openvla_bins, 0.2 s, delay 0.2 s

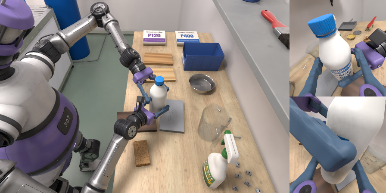R 62 32 805, 64 -43 64, 76 49 -43, 72. L 52 -9 758, 58 79 -21, -78 46 -41, 90. Camera 779, 0 -66 -75

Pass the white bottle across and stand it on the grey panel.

128 128 128 128 128 128 141 114 113 136 128 128 128 230
